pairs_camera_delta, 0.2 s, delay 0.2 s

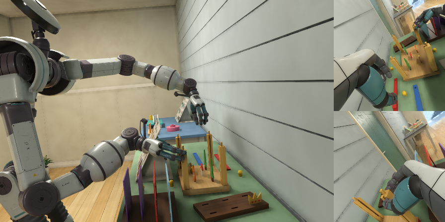R 59 178 1125, 96 26 7, 5 9 -99, 18, tips 21 39 153, 30 77 154, 6 77 155. L 190 63 1546, 13 99 -2, -33 6 94, 44, tips 21 -25 153, 29 -90 154, 6 -90 154. Base. Camera 1252, -9 -99 -11

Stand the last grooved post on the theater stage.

R: position x=+0 y=+1 z=+0 grip=-15 thumb thumb_x=+1 thumb_y=+19 thumb_z=-6 index index_x=-1 index_y=-11 index_z=-3 middle middle_x=+0 middle_y=-7 middle_z=-3 | L: position x=+0 y=+0 z=+0 grip=-1 thumb thumb_x=+0 thumb_y=+0 thumb_z=+0 index index_x=+0 index_y=+1 index_z=+0 | base forward=+0 left=+0 turn_left=+0.0
